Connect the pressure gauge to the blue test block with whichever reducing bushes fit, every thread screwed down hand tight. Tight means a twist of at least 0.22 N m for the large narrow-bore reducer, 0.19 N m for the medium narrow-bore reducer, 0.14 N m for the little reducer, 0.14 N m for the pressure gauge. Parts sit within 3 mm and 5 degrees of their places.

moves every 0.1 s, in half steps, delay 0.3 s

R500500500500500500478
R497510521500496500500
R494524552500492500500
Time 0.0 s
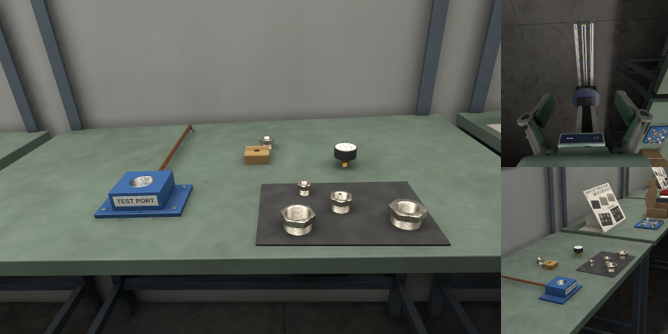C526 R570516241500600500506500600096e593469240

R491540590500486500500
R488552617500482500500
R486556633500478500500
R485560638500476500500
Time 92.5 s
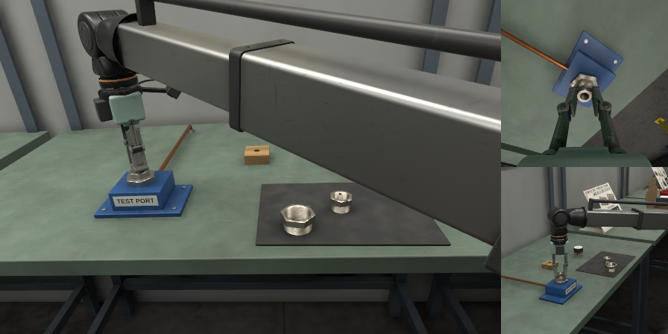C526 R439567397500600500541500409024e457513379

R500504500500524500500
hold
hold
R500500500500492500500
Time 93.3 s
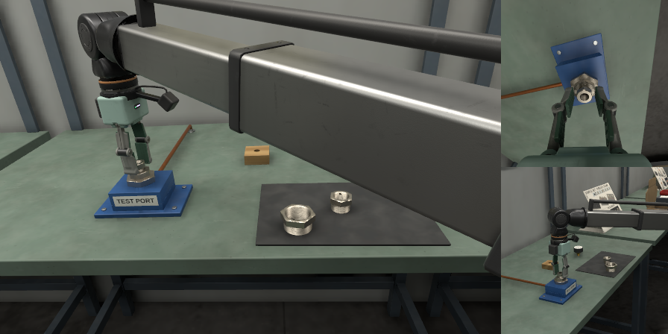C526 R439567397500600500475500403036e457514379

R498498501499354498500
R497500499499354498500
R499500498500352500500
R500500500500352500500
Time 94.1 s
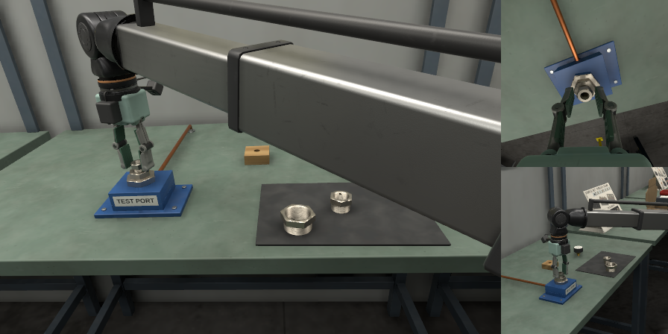C526 R439567397500600500597500474036e457514379

R500500500500354500500
R500500500500354500500
R500498500500352500500
R500498500500352500500
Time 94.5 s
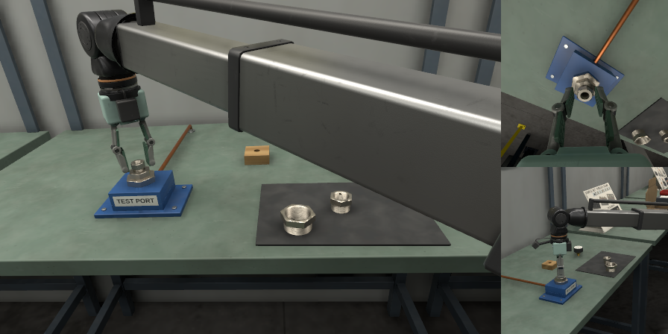C526 R439567397500600500581500559036e457513379

R500498500500352500500
R500500500500352500500
R500500500500352500500
R500500500500354500500
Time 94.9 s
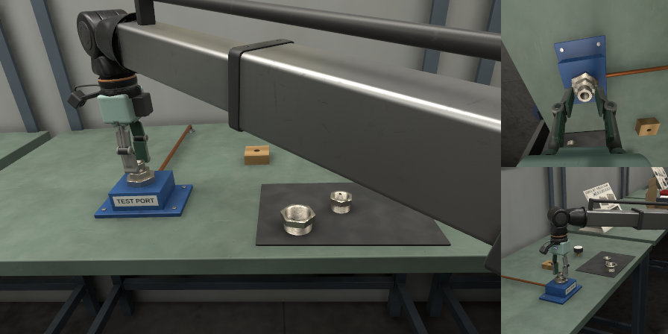C526 R439567397500600500505500600036e457513379

R500498500500354500500
R500498500500354500500
R500498500500364500500
R500500500500382500463
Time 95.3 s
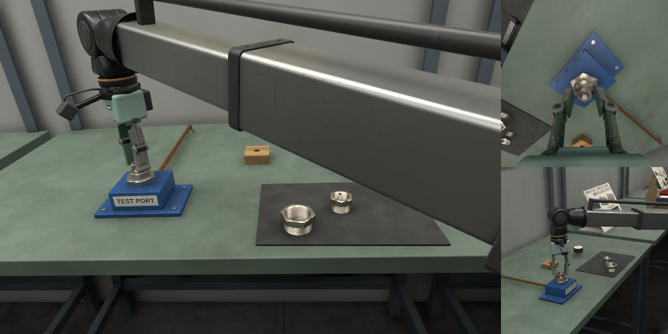C526 R439567397500600500426500567036e457513379

R500500500500422500500
R500500500500460500500
hold
hold
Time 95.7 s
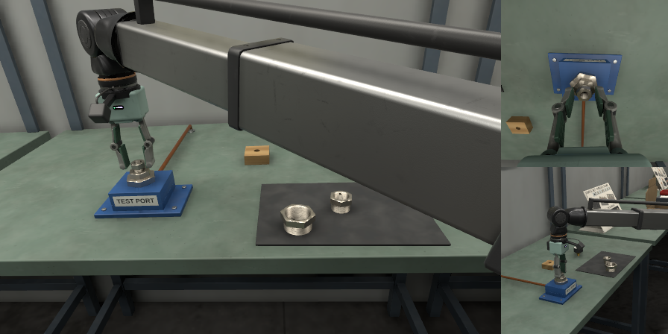C526 R439566397500600500400500491036e457513379

hold
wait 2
R500500500501548502500
R500500500501596502500
R500500500500632500500
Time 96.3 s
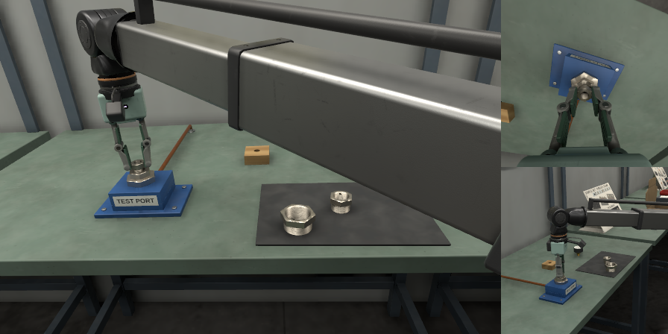C526 R439566397500600500404500474024e456513379

R500500500500642500500
R500500500500644500500
R500500500500644500500
R500500500500644500500
